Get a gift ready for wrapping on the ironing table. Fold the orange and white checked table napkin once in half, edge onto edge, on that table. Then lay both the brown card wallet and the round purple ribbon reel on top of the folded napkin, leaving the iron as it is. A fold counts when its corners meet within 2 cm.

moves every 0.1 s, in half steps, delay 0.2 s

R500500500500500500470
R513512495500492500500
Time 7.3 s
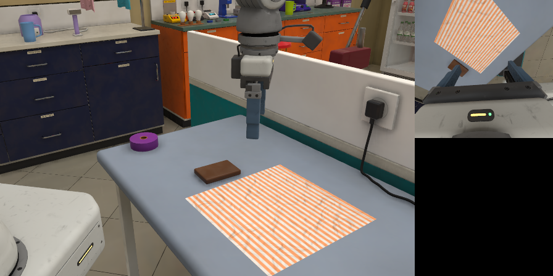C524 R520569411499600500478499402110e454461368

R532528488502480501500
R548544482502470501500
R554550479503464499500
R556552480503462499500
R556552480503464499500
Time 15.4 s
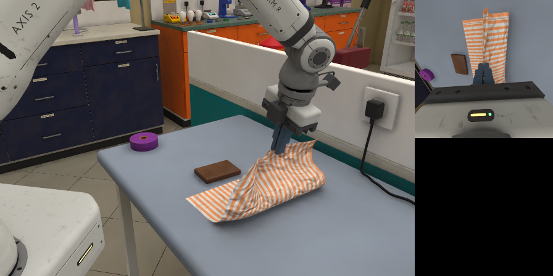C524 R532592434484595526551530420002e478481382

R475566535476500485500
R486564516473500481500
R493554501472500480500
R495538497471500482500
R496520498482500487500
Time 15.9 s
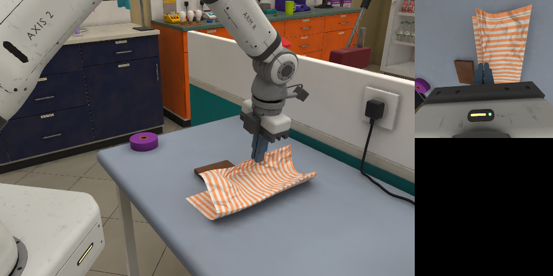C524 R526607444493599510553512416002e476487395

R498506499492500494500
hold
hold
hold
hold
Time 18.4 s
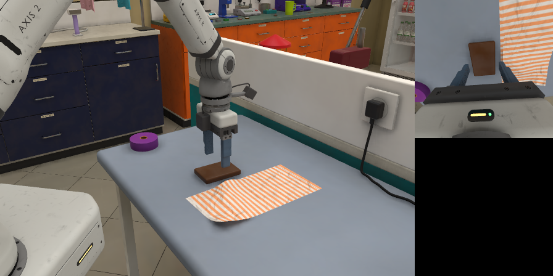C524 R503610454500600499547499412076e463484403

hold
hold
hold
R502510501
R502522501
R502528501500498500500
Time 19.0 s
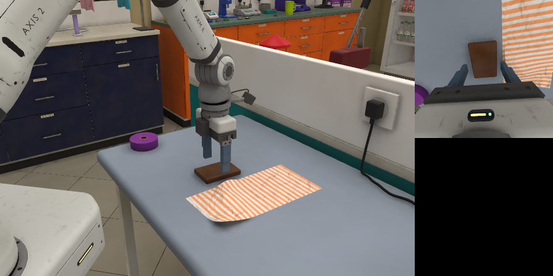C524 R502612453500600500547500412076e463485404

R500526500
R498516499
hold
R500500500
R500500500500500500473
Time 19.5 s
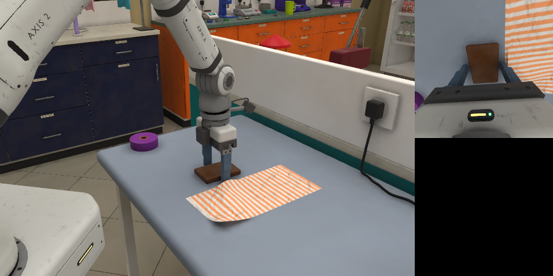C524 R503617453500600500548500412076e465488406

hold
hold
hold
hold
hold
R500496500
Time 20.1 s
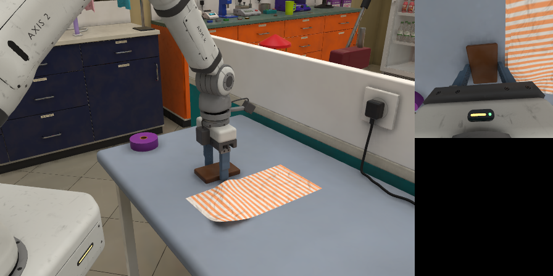C524 R503617454500600500548500412059e465488406

R500478500
R500456500
R501442498
R499446497
R500466500
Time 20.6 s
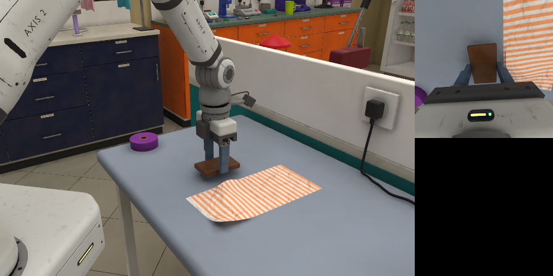C524 R503610453500600500548500412058e463484403

R500486500
R500498500
hold
hold
R527502488
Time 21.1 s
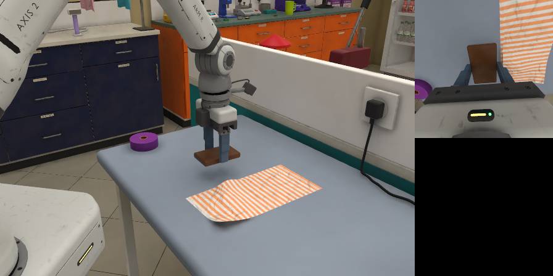C524 R503606453500600500548500412058e461481402

R559504477500498500500
R588504463502496501500
R600504460501494498500
R603506458501492498500
R601510459
R582524465500496500500
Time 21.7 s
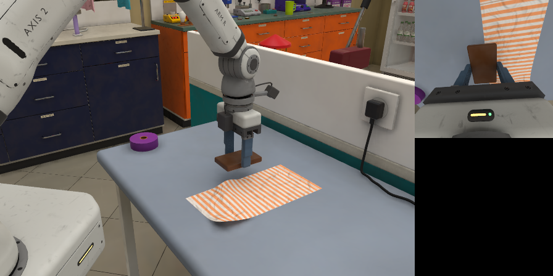C524 R520607446500600500551500414058e472486397

R557540476
R529546489
R511540496501498498522
R501522498
hold
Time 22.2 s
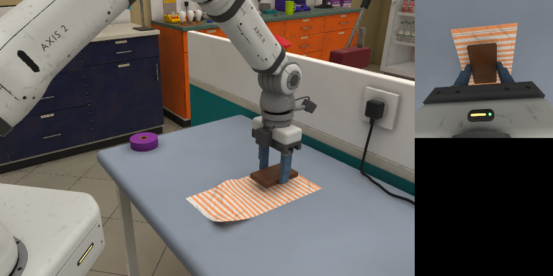C524 R536615440500600500553500415058e481495397

hold
hold
hold
hold
hold
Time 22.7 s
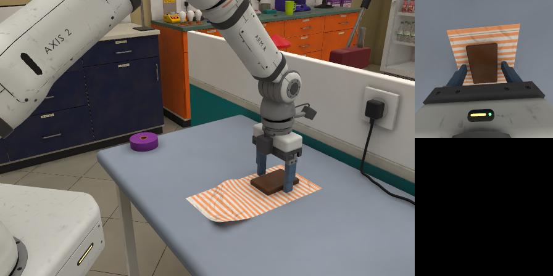C524 R536617440500600501554501416080e482495397

R494470504
R485444508500500500530
R458438529
R430460547
R409480564
R403488565
R401492566
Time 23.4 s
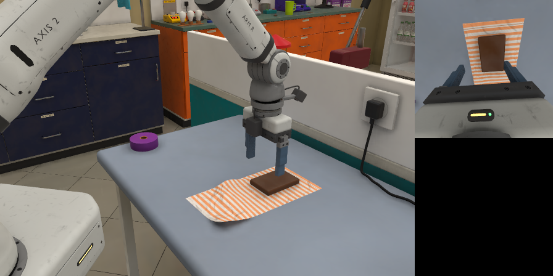C524 R526606447500600501554500416101e472487399

R401494566
R401494566
R401492566
R402494565
R402494565499500502500
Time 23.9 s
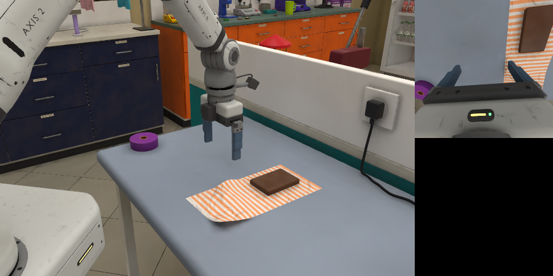C524 R501605463501600500554500416110e459484407

R402494565
R401494566
R401494566
R401494566
R403492565
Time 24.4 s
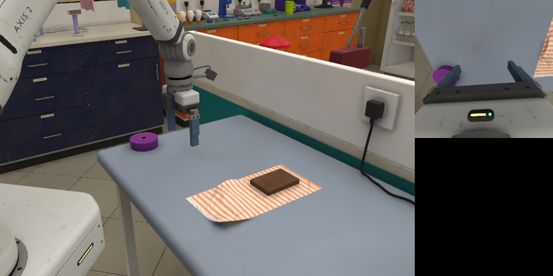C524 R476603480500600500554500416110e446485415

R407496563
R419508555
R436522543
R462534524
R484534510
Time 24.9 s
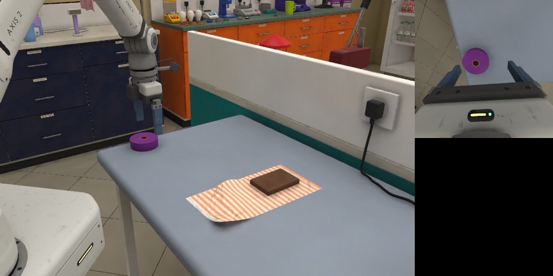C524 R454603495501600500554499416110e435490423

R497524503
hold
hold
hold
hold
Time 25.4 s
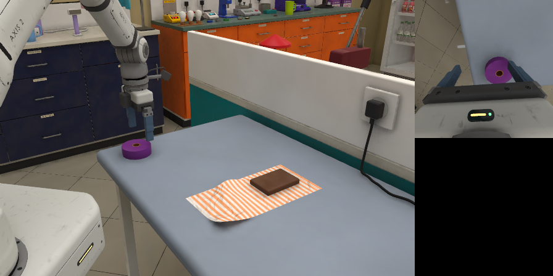C524 R450609497500600500554500416110e434493425

hold
R495500469
R491500439
R491498430
R493498444
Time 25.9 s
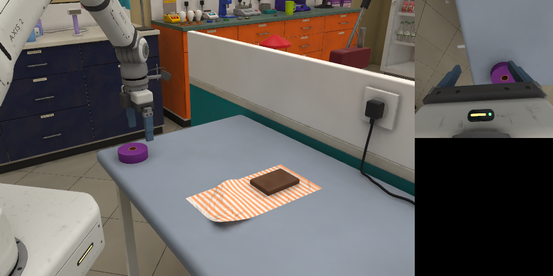C524 R450609494500600500554500416110e434490422

R496500470
R498500486
hold
hold
hold
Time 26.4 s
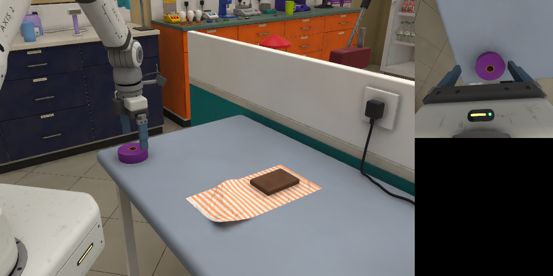C524 R449609484500600500554500416110e434485418

R498502490
R494508480
R491518472
R491526472
R495532482
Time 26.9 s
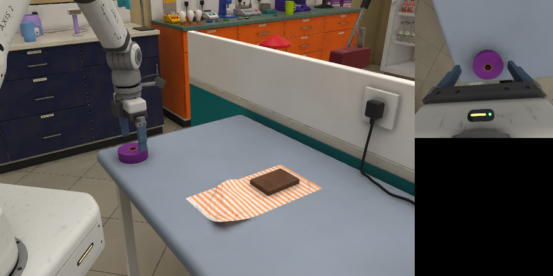C524 R448611480500600500554500416110e433484418

R499530493
R500520500
R500508500
hold
R500500500500500500460
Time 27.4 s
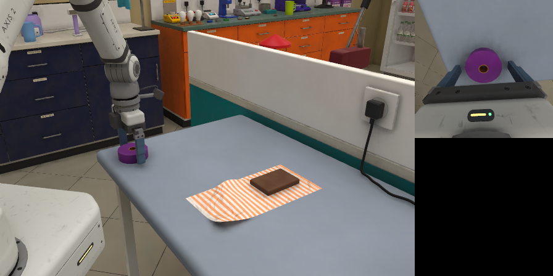C524 R447616478500600500554500416110e434486420

R500500500500500500460
R500500500500500500460
R500498500500500500460
R500498500
hold
hold
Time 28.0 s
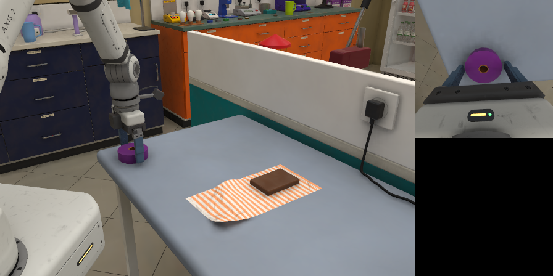C524 R447616478500600500554500416085e434486419

hold
R500496500
R500478500
R500458500
R501444498
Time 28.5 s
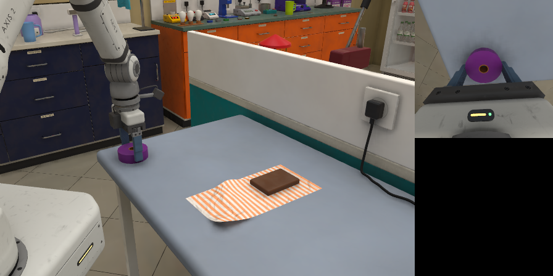C524 R447615478500600500554500416078e433485419

R501446498
R500464500
hold
hold
hold
